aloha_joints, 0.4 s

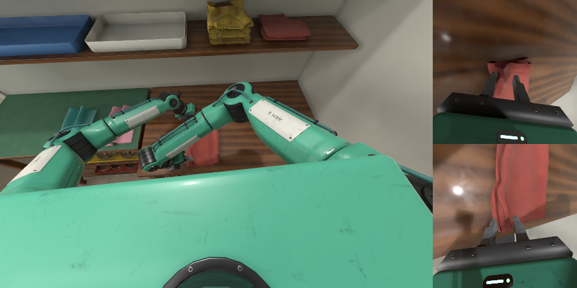R joints 70 -17 -117 85 68 -101 103, 373 109 801, 23 -49 -84, 7 -85 52, 34. L joints 53 30 -76 84 79 -55 36, 609 45 801, 5 -53 -84, -15 -84 52, 34. Torso joints 697. Base. Camera 118 -5 1467, 44 -5 -90, -11 -99 0
[0.923, 0.520, -1.321, 1.460, 1.380, -0.956, 0.634, 0.31, 1.222, -0.291, -2.042, 1.488, 1.195, -1.767, 1.790, 0.31, 0.697, 0.000, 0.000, 0.000]

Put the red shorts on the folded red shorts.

[0.952, 0.528, -1.316, 1.463, 1.428, -1.016, 0.551, 0.35, 1.253, -0.252, -2.011, 1.568, 1.189, -1.748, 1.771, 0.35, 0.697, 0.000, 0.000, 0.000]
